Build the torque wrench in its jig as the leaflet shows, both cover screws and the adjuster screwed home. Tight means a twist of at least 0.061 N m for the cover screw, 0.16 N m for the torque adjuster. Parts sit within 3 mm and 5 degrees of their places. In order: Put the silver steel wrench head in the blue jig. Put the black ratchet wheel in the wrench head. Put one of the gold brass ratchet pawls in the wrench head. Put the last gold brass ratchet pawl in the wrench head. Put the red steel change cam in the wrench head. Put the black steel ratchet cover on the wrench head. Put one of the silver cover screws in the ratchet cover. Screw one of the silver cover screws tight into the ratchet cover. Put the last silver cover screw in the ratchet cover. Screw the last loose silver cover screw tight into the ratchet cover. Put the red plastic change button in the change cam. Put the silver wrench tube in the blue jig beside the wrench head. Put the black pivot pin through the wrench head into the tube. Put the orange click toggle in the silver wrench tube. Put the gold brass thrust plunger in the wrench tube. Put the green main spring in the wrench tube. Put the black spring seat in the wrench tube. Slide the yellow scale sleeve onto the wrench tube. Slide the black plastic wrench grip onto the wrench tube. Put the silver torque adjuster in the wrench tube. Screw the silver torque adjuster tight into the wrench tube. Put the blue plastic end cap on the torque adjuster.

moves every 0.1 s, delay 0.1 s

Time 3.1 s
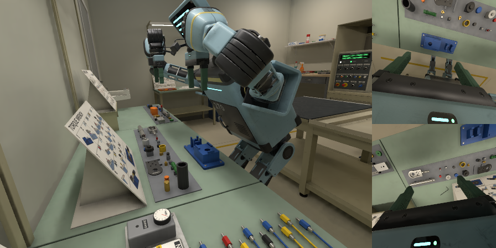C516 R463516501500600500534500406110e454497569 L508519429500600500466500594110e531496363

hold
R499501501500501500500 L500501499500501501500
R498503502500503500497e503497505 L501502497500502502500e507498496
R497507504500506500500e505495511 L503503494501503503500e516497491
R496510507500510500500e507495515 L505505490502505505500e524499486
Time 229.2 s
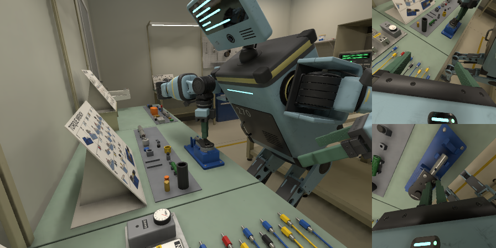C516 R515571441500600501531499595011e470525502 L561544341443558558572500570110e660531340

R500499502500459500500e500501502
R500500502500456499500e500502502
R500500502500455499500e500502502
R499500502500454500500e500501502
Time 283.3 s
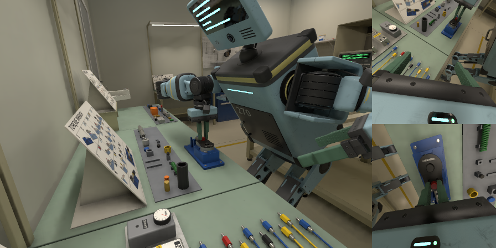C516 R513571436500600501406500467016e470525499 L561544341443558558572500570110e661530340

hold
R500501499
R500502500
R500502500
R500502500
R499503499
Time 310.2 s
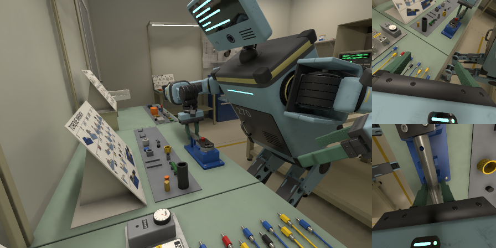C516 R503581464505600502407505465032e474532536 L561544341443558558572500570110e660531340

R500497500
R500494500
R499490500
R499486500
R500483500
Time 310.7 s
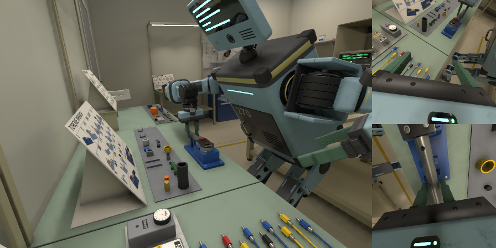C516 R502578464505600502407505465032e474531536 L561544341443558558572500570110e660531340

R501483500
R500490500
R500497500
hold
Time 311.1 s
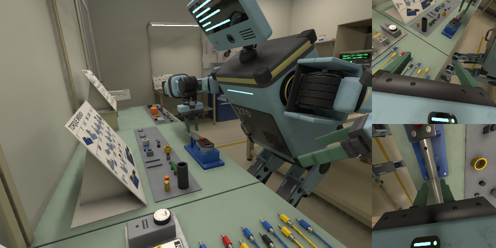C516 R502572464505600502406505465032e473527535 L561544341443558558572500570110e660531340

hold
R498498498
R495496494
R490493488
R486492484500500501496
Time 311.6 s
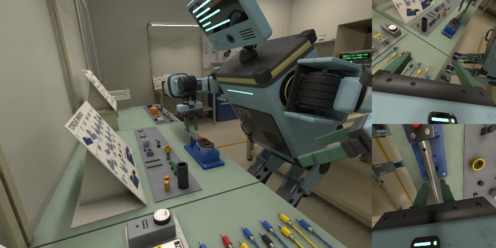C516 R501571463505600502406505465032e473527534 L561544341443558558572500570110e660531340

R481495480
R477499477500500502495e495496482
R476502476e495497481
R476503476499500501500e496500482
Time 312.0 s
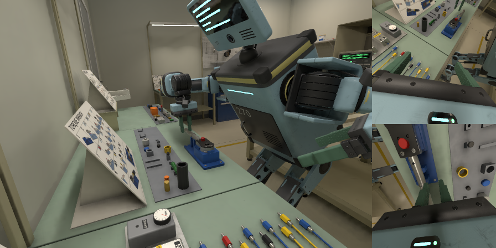C516 R494569454504600502406504465024e471525527 L561544341443558558572500570110e660530340

R475504476499500502500
R474505475
R475509475499500502500
R478512475499500502503
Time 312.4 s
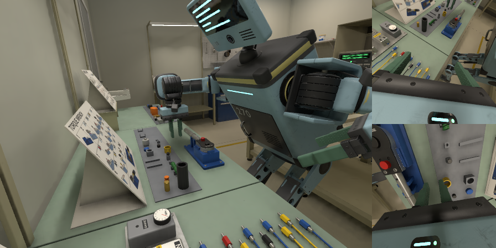C516 R483570443502600501406502465024e469526518 L561544341443558558572500570110e660531340

R483515479
R487516484499500501495
R493514491
R498510497
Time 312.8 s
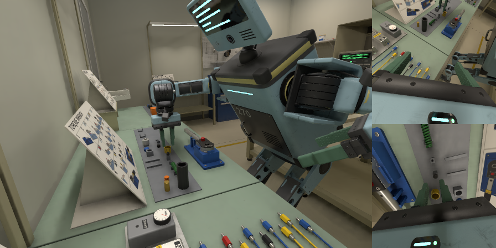C516 R475577433500600500406500465024e469529510 L561544341443558558572500570110e660531340

R500507500
R500505500
R500504500
R500502499
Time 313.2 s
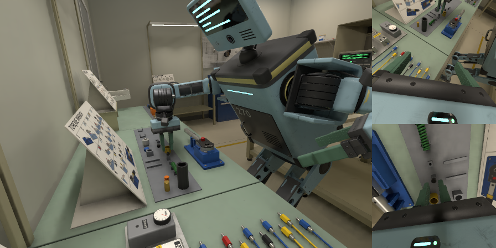C516 R475580432500600500406500465023e470530509 L561544341443558558572500570110e660531340

hold
R500500500
hold
hold
R501502500
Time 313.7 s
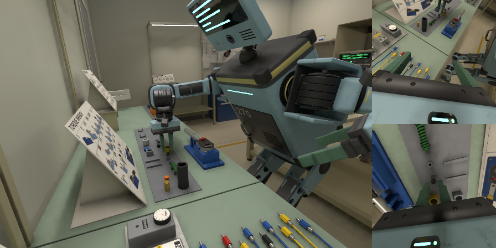C516 R475581432500600500406500465023e470531509 L561544341443558558572500570110e660531340

R501504500
R500506500
R500506500
R500505500
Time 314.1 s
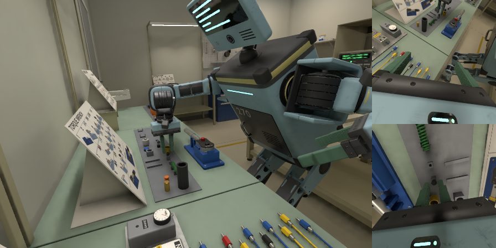C516 R475583432500600500406500465023e470532509 L561544341443558558572500570110e660531340

R500505500
R500504500
R500502500
R500501500
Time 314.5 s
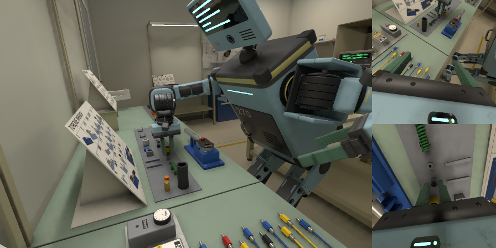C516 R475584432500600500406500465023e470533509 L561544341443558558572500570110e660531340

R500501500500500500478
hold
hold
hold
